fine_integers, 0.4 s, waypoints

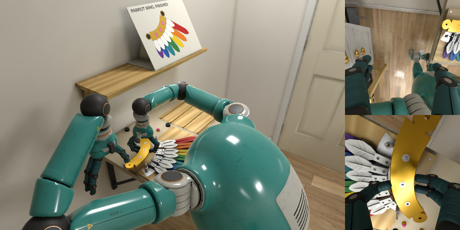R 420 5 60, 1 2 -100, 90 43 1, 42, tips 0 -30 130, 12 30 131, -12 30 130. L 300 289 235, 0 0 -100, 0 -100 0, 126, tips 0 75 145, 12 -74 147, -12 -74 147. Base. Camera -172 605 774, 50 -69 -53, -82 -58 -2
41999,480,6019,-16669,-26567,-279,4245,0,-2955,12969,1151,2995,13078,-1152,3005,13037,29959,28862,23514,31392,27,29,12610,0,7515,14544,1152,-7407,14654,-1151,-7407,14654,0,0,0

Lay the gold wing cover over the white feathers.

38590,-3711,6265,-16675,-26551,-276,2776,0,-2381,12807,1151,2562,12899,-1152,2492,12837,29942,28850,23523,31397,32,30,12610,0,7515,14544,1152,-7407,14654,-1152,-7407,14654,-24,-9,0
